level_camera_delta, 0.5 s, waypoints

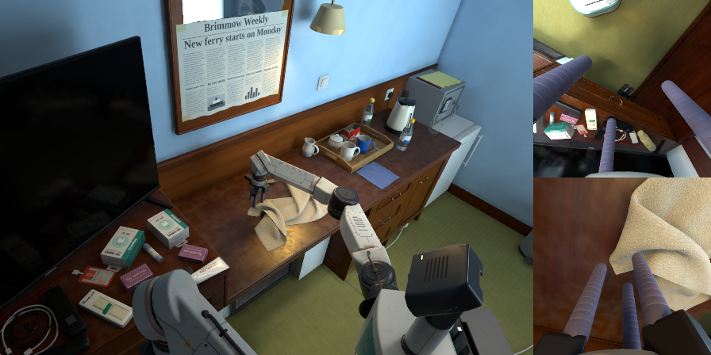R 54 1139 1234, -2 100 3, 95 1 31, 46. L -101 724 286, 0 100 0, -7 0 -100, 116. Camera 1205, 6 62 78, 100 -9 0

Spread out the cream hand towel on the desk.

R490551483496495497500 L500500500
